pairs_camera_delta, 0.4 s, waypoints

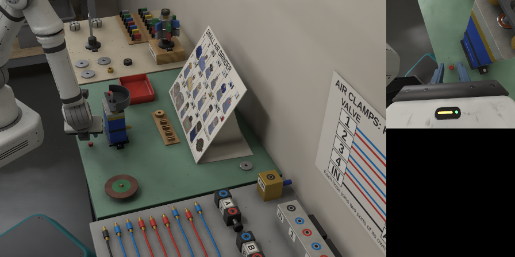R -340 18 1714, -4 29 96, 100 -4 5, 32. Base. Camera 1128, 1 -79 -62

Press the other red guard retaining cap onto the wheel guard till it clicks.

position x=-1 y=+5 z=+5 rotation rx=-0.2 ry=+0.1 rz=+0.0 | base forward=+0 left=+0 turn_left=+0.0
